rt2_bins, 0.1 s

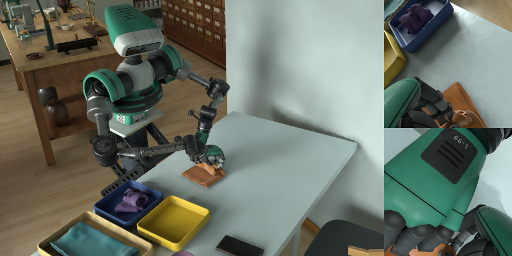R 487 -27 69, 3 19 -98, 15 97 19, 1, tips 18 43 122, 22 59 125, 4 60 125, -13 54 121, -28 55 109. L 395 -13 64, 3 19 -98, 15 97 19, 5, tips 19 -39 123, 20 -59 125, 4 -59 125, -12 -55 122, -28 -56 110. Base. Camera 1377 -1274 1075, -55 69 -47, 80 60 -6

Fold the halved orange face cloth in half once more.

0 127 126 126 128 127 128 255 128 128 128 128 128 128 128 128 128 128 128 128 128 128 128 128 126 126 129 128 128 255 128 128 128 128 128 128 128 128 128 128 128 128 128 128 128 128 128 128
